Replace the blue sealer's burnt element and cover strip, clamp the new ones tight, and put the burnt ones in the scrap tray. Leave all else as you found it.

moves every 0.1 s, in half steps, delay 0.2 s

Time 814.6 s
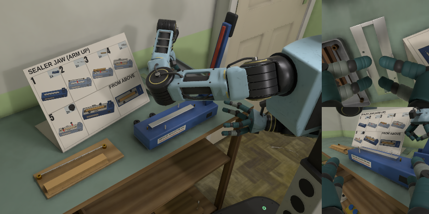C538 R568667450402502519519499598111t519434631i519566631m481566631r481434631e698666435 L512667510499600501407500463009t519512609i519487609m481487609r481512609e510626435

L469484406498532499500
L463490412498534499500
L458494414498536499500i500499500
L453496416498538499500
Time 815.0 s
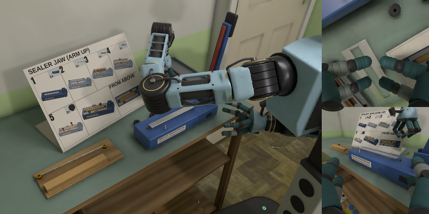C538 R568667449402502519519499598111t519434631i519566631m481566631r481434631e698666435 L506664492499600501401499484010t519513609i519487609m481487610r481513609e505620415

L451496416498538499500
L449496415498540499500
L450496413498540499500
L450500413500540500500
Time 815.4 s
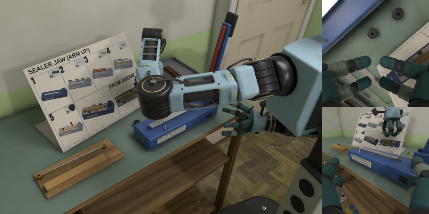C538 R568667450402502519519499598111t519434631i519566631m481566631r481434631e698666435 L499663480500600501400500503010t519513609i519487609m481487609r481513610e504613404

L449502415499538502500
L447502416499538502500
L444500417499538502500t500501500
L441500418500538500500
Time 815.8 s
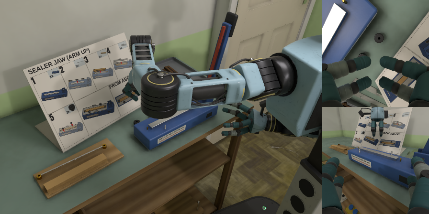C538 R568667449402502519519499598111t519434631i519566631m481566631r481434631e698666435 L490664465500600500404500526011t519513609i519486609m481487609r481513610e507601391

L438500420500538500500
L438502425500538500500
L436502428499534502500
L434504428499530502500
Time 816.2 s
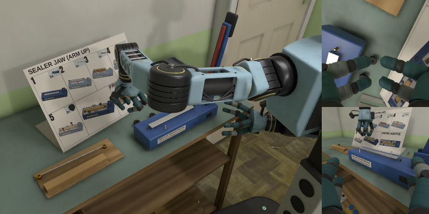C538 R568667449402502519519499598111t519434631i519566631m481566631r481434631e698666435 L480664451500600501412500547011t519514609i519486609m481487609r481513610e511592384

L433504427497524501500
L429506425499520502500
L428508427499518502500i500499500m500499500r500501500
L430512428499516502500
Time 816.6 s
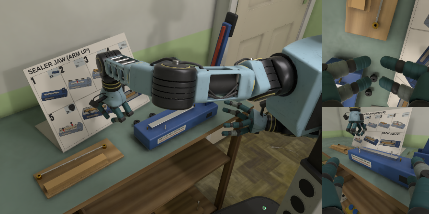C538 R568667449402502519519499598111t519434631i519566631m481566631r481434631e698666435 L468665439500600500422500563012t519514609i519486609m481487609r481513610e514589381

L433516431499516502500
L435518437499516502500
L439520441499516502500
L445522448499516502500
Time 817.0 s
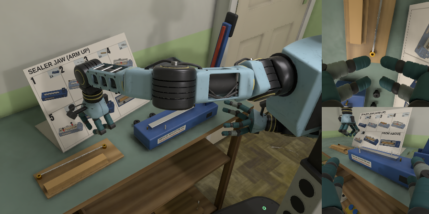C538 R568667449402502519519499598111t519434631i519566631m481566631r481434631e699666435 L456667427500600501429500570012t519514609i519486609m481486610r481514610e513590381

L451524453499514502500
L459526461499512502500
L464530468499510502500
L470542475
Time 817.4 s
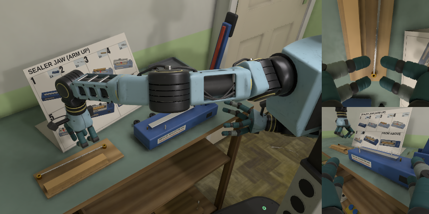C538 R568667449402502519519499598111t519434631i519566631m481566631r481434631e699666435 L446671417501600501436500577012t519514609i519486609m481486610r481514610e511594384

L478552481497504501500
L486542487
hold
hold
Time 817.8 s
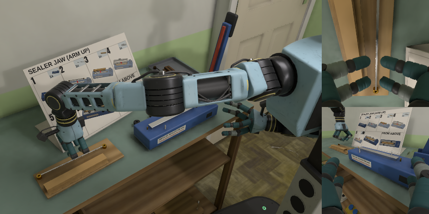C538 R568667449402502519519499598111t519434631i519566631m481566631r481434631e699666435 L440678412501600500439500580012t519514609i519486609m481486610r481514610e509600387

hold
L504498502
hold
hold
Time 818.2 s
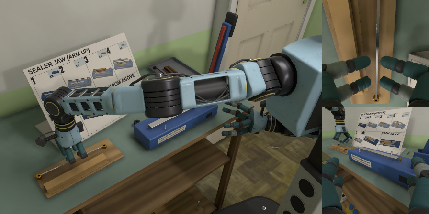C538 R568667449402502519519499598111t519434631i519566631m481566631r481434631e699666435 L439681411500600500440500580012t519514609i519486609m481486610r481514610e508601389

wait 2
Li500501499m500501499r500499499
L498502499t500498499i500504498m500504498r500496498
L496506498t500499499i500501499m500501499r500499499
L495510497t500497498i500504498m500504498r500496498
L495510497t500499501i500500501m500500501r500500501
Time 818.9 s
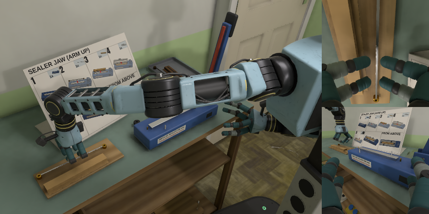C538 R568667449402502519519499598111t519434631i519566631m481566631r481434631e699666435 L439681411500600500440500580011t519514609i519486609m481487609r481513609e508602389

L496510498t500500501
L496510498
L498512499
L498512499r500501500
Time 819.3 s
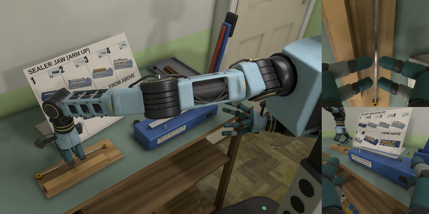C538 R568667449402502519519499598111t519434631i519566631m481566631r481434631e699666435 L438683411500600500440500580008t519512609i519488609m481488609r481512609e507604390

L500512500
L502510501
L502508501
hold
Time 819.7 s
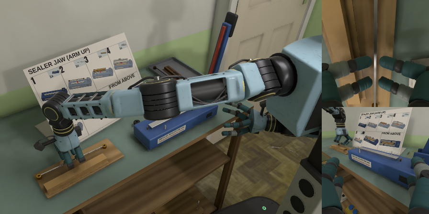C538 R568667449402502519519499598111t519434631i519566631m481566631r481434631e699666435 L437685411500600500440500580009t519513609i519488609m481488609r481512609e507605392

hold
hold
L504502502
L506506501
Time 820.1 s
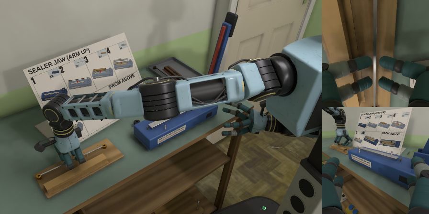C538 R568667449402502519519499598111t519434631i519566631m481566631r481434631e699666435 L437686411500600500440500580009t519513609i519488609m481488609r481513609e507606392

L506506501
hold
hold
hold
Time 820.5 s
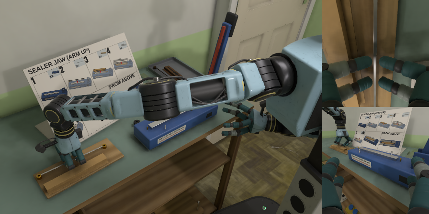C538 R568667449402502519519499598111t519434631i519566631m481566631r481434631e699666435 L437687411500600500440500580009t519513609i519488609m481488609r481513609e507606392

Lt500495500i500505500m500505500r500495500
hold
Lt500495500i500505500m500505500r500495500
Lt500495500i500505500m500505500r500495500
Lt500499499i500502499m500502499r500498499
Lt500497497i500505496m500505496r500495496
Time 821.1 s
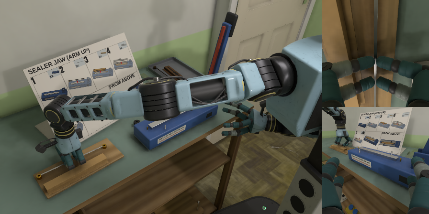C538 R568667449402502519519499598111t519434631i519566631m481566631r481434631e699666435 L437687411500600500440500580000t519508609i519492609m481492609r481508609e507606392

Lt500498498i500503497m500504497r500497497
Lt500497498i500504497m500505497r500496497
Li500505497r500495497
Lt500496498m500505497
Li500506496m500506496r500494496
hold
Lt500495497i500507495m500507495r500493495
hold
Lt500495496i500508494m500508494r500492494
Li500509493m500509493
Lt500494496r500491493
L502496501t500493495i500510492m500510492
L502494501m500511492r500490492
L502490501t500493494i500511491m500511491r500489491
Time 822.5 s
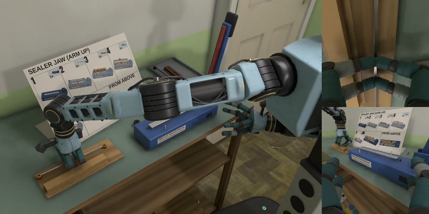C538 R568667449402502519519499598111t519434631i519566631m481566631r481434631e699666435 L437687411500600500440500580000t519506608i519495608m481495609r481506608e507606392

L503488499
L503484499t500492494i500512490m500512490
L503482499i500513489m500513489r500488490
L503480499
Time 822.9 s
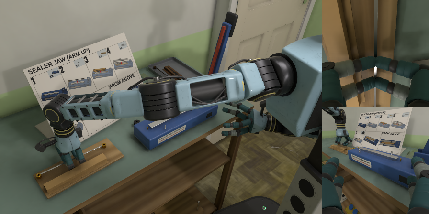C538 R568667449402502519519499598111t519434631i519566631m481566631r481434631e699666435 L437686411500600500440500580000t519506608i519494609m481495609r481506608e507606392

L502480501t500492493i500514487m500514487r500487489
L502480501
L502482501i500515486m500515486
L503486499
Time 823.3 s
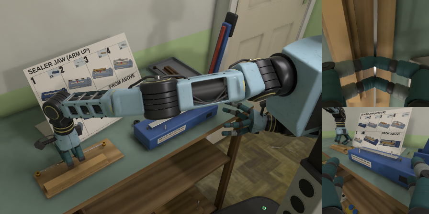C538 R568667449402502519519499598111t519434631i519566631m481566631r481434631e699666435 L437684411500600500440500580000t519505608i519494609m481494609r481505608e507604391

hold
Lt500494497i500515485
hold
hold
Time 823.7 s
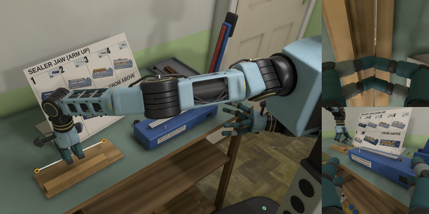C538 R568667449402502519519499598111t519434631i519566631m481566631r481434631e699666435 L437681411500600500440500580000t519504606i519494610m481494610r481503606e507603390

L502502501
L502508501
L502514501i500515483
L503516499
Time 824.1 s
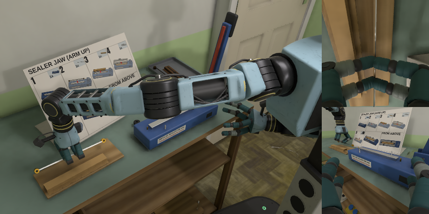C538 R568667449402502519519499598111t519434631i519566631m481566631r481434631e699666435 L437681411500600500440500580000t519503606i519494610m481494610r481503606e507603390

L504516500
L504514500
L503510499t500495498
L503506499
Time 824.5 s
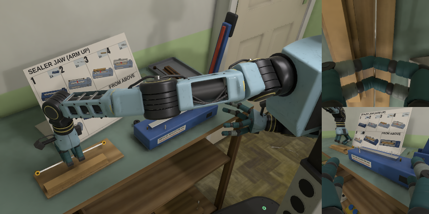C538 R568667449402502519519499598111t519434631i519566631m481566631r481434631e699666435 L437684411500600500440500580000t519503606i519494610m481494610r481503606e507605391

hold
L502500501i500516482
hold
hold
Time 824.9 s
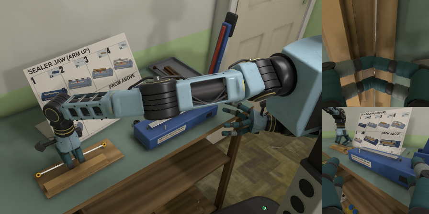C538 R568667449402502519519499598111t519434631i519566631m481566631r481434631e699666435 L437686411500600500440500580000t519503606i519494610m481494610r481503606e507605391

hold
Lt500497501i500514484m500512489r500491494
Lt500498501i500513485m500511490r500493495
Lt500499503i500512487m500509492r500494497
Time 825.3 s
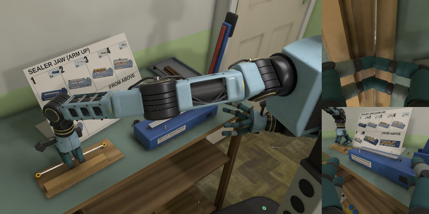C538 R568667449402502519519499598111t519434631i519566631m481566631r481434631e699666435 L437686411500600500440500580000t519503606i519494610m481494610r481503606e507606392

Lt500500502i500511487r500495497
Lt500500502i500510488m500508493r500496497
Li500510489m500507493r500496497
Lt500496497i500505496m500507494
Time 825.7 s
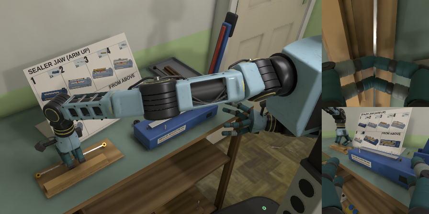C538 R568667449402502519519499598111t519434631i519566631m481566631r481434631e699666435 L437686411500600500440500580000t519505608i519494610m481494610r481504607e507606392

Li500505497m500507495r500496498
Li500505497
hold
Lt500497498m500506495r500496498
hold
Lt500498499i500504497m500505496r500497499
Lt500503499i500499498m500500497r500502500
Lt500508501i500493500m500494499r500508502
Lt500509501i500491500m500492499r500509502
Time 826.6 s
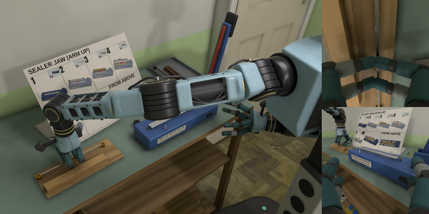C538 R568667449402502519519499598111t519434631i519566631m481566631r481434631e699666435 L437686411500600500440500580000t519505608i519495609m481495610r481504607e507606392

hold
hold
Lr500502500
hold
